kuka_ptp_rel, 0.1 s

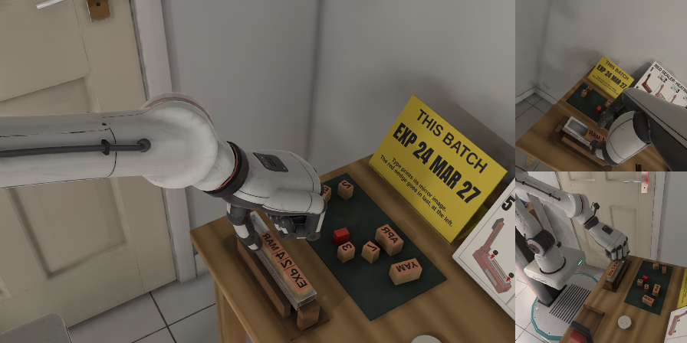R joints -5 -21 133 -14 36 -2, 498 52 864, 0 0 -100, 100 2 0, 16, tips 21 40 177, 21 93 178, 9 62 105, -14 57 93, -31 56 84. Torso joints 306. Base. Camera 228 -416 1528, 33 63 -71, 88 -47 0

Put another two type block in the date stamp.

PTP_REL {A1 0.04, A2 0.16, A3 -0.43, A4 0.52, A5 0.22, A6 -0.99}
GRIP(16.0)
SET_middle({middle_x -0.8, middle_y -0.6, middle_z 1.2})
